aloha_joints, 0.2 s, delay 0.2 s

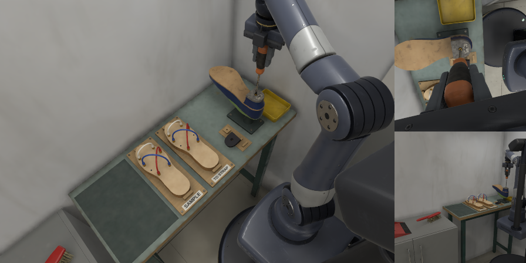R joints 29 11 65 0 104 53, 387 -179 328, 0 -1 -100, -99 -14 0, 29. Torso joints 427. Base. Camera 56 363 884, 43 -35 -83, -70 -71 -7
[0.499, 0.189, 1.127, -0.005, 1.819, 0.929, 0.27, 0.427, 0.000, 0.000, 0.000]

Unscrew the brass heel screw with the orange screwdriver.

[0.508, 0.191, 1.128, 0.003, 1.818, 0.792, 0.00, 0.427, 0.000, 0.000, 0.000]
